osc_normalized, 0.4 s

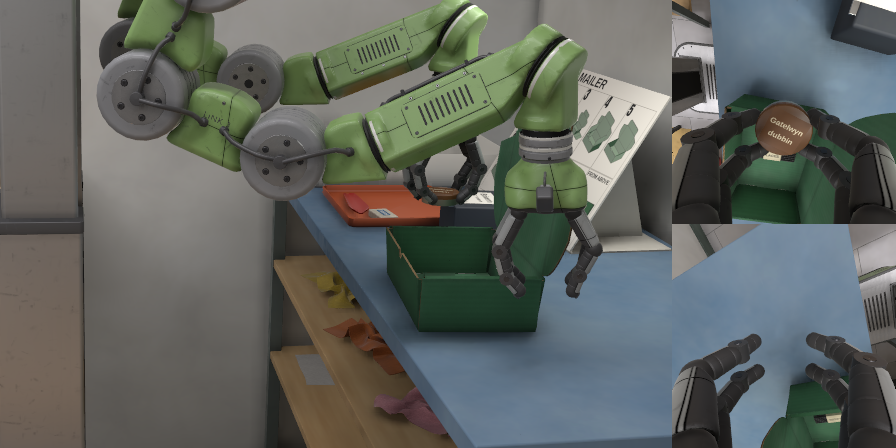R 465 -312 125, 11 0 -99, -92 38 -10, 45, tips 18 -30 147, 18 31 146, -18 31 146, -18 -30 147. L 468 92 127, 0 1 -100, 100 8 0, 44, tips 20 29 145, 18 -31 146, -18 -23 144, -18 22 145. Base. Camera -69 -1469 531, 22 94 -27, 97 -22 5

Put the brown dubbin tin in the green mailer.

[0.000, 0.000, 0.000, 0.000, 0.000, 0.000, 0.29, 0.000, 0.000, 0.000, 0.000, 0.000, 0.000, 0.000, 0.000, 0.000, 0.000, 0.000, 0.000, -0.053, -0.608, -0.013, -0.003, -0.002, -0.161, 0.55, -0.006, 0.004, 0.000, 0.003, 0.000, -0.006, 0.000, 0.000, 0.000, 0.003, -0.003, -0.006, 0.000, 0.000, 0.000]
